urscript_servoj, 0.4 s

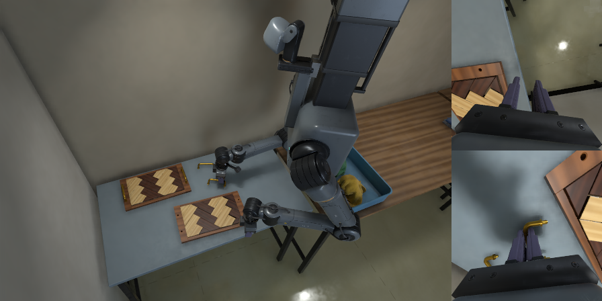R joints -2 2 -31 96 11 -93 18, 369 -67 31, 0 0 -100, -3 100 0, 9. L joints -43 3 -3 132 -7 -90 19, 192 228 78, 0 0 -100, -15 99 0, 30. Torso joints 510. Camera 244 831 1305, 8 -66 -75, -99 -16 4
servoj([-0.0422, 0.0342, -0.5442, 1.6745, 0.1921, -1.6192, 0.3201]) # right
rq_move(231) # right
servoj([-0.7435, 0.0455, -0.0464, 2.3036, -0.1220, -1.5636, 0.3361]) # left
rq_move(174) # left
set_torso([0.510])

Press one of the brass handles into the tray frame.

servoj([-0.0401, 0.0363, -0.5491, 1.6876, 0.1937, -1.6335, 0.3234]) # right
rq_move(239) # right
